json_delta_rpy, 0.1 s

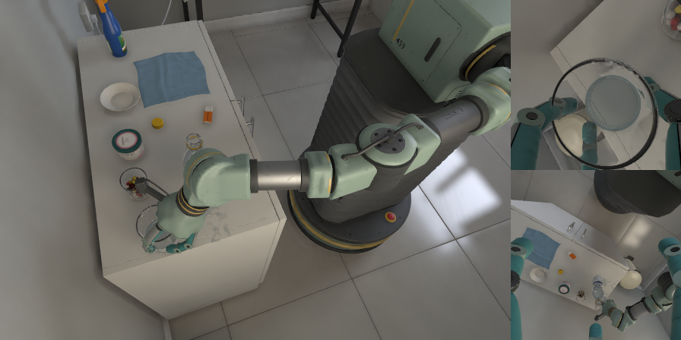R 376 -78 1335, 0 0 -100, 0 100 0, 142, tips 0 -82 147, 71 41 147, -71 41 147. L 796 222 851, 50 -4 -87, -16 -99 -5, 62, tips 0 59 151, 20 -22 149, -19 -21 149. Camera 725 486 1508, -22 -47 -86, -94 33 6

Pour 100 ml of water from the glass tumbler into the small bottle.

{"left": {"grip": 0.34}}
